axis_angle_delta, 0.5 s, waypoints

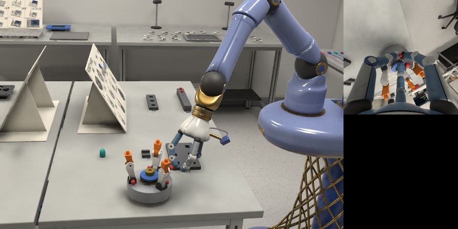R 564 304 935, 35 24 -91, 75 51 43, 20, tips 0 -18 147, 16 9 146, -16 9 146. Base. Camera 761 1308 1526, -14 -91 -39, -99 14 4

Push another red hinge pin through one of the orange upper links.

position: 1.1 1.1 0.0; rotation: -0.71 0.70 0.03 0.5; gripper: 2.0; thumb: 0.0 0.1 -0.1; index: 0.1 -0.1 0.0; middle: 0.0 -0.1 0.0
base: 0.0 0.0 0.0
